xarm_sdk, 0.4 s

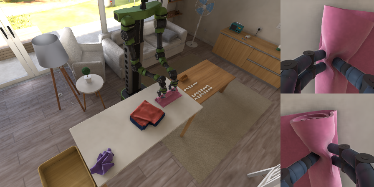R 569 -130 829, -12 1 -99, -99 3 12, 14, tips 0 -21 146, 12 9 148, -12 11 147. L 567 49 830, -12 0 -99, 99 0 -12, 10, tips 0 17 146, 12 -11 147, -12 -8 148. Base. Camera 1259 -1083 2140, -49 45 -75, 63 78 5
right.set_servo_cartesian([568.8, -129.7, 829.0, 173.4, 0.3, -92.0])
right.set_gripper_position(94)
right.move_thumb(0.0, -20.9, 145.8)
right.move_index(11.5, 9.0, 147.6)
right.move_middle(-11.5, 11.4, 147.3)
left.set_servo_cartesian([567.0, 48.5, 830.3, -173.1, 0.0, 90.1])
left.set_gripper_position(65)
left.move_thumb(0.0, 17.3, 145.8)
left.move_index(11.5, -10.8, 147.2)
left.move_middle(-11.5, -8.1, 147.5)
base.move(0.0, 0.0, 0.0)

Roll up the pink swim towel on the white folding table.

right.set_servo_cartesian([530.9, -130.1, 830.4, 160.1, 0.2, -92.0])
right.set_gripper_position(1)
right.move_thumb(0.0, -13.7, 143.8)
right.move_index(11.5, 2.9, 145.2)
right.move_middle(-11.5, 5.4, 144.8)
left.set_servo_cartesian([528.2, 48.1, 831.6, -160.0, -0.1, 89.7])
left.set_gripper_position(3)
left.move_thumb(0.0, 11.0, 143.3)
left.move_index(11.5, -5.1, 145.1)
left.move_middle(-11.5, -2.0, 144.6)
